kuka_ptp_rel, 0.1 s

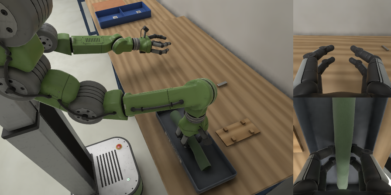R joints 19 -24 59 64 138 123 -63, 427 -317 878, 0 1 -100, -100 -2 0, 0, tips 19 -9 143, 18 7 143, -18 8 143, -18 -7 142. L joints -1 -56 70 63 164 2 -75, 547 188 970, 97 -1 -26, -2 -100 0, 40, tips 18 28 147, 18 -28 147, -18 -28 147, -18 28 146. Torso joints 803. Base. Camera 203 -609 1498, 18 66 -73, 94 -34 -8

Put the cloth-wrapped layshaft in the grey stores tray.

R: GRIP(21.4)
R: SET_thumb({thumb_x 0.0, thumb_y -5.5, thumb_z 1.4})
R: SET_index({index_x 0.0, index_y 8.1, index_z 2.3})
R: SET_middle({middle_x 0.0, middle_y 8.3, middle_z 1.4})
R: SET_ring({ring_x 0.0, ring_y -8.4, ring_z 1.4})
L: GRIP(40.3)
